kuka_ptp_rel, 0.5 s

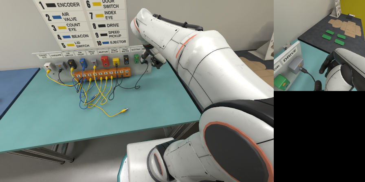R joints -9 -11 106 -51 81 83, 568 -7 1037, 34 24 -91, 14 -97 -20, 12, tips 24 43 154, 25 90 156, 9 62 105, -14 57 94, -30 56 84. Torso joints 346. Base. Head -8 49. Camera 18 146 1410, 65 -9 -75, -14 -99 0

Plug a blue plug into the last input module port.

PTP_REL {A1 20.55, A2 1.16, A3 -0.73, A4 22.25, A5 -13.30, A6 -30.22}
GRIP(11.9)
